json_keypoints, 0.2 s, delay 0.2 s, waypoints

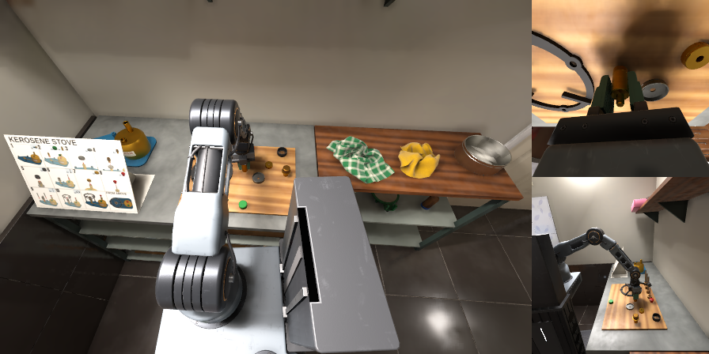R 10 -517 53, 0 0 -100, -100 -8 0, 24. Base. Head -92 55. Camera -63 94 831, -2 -57 -82, -100 4 0
{"arm": {"points": [9.9, -517.1, 173.3, 31.8, -515.5, 53.3, -12.2, -518.9, 53.3]}, "base": [0.0, 0.0, 0.000], "head": [-1.607, 0.962]}

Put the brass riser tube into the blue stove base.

{"arm": {"points": [10.1, -517.9, 173.1, 29.6, -516.4, 53.1, -9.5, -519.5, 53.1]}, "base": [-0.2, 0.0, 0.000]}
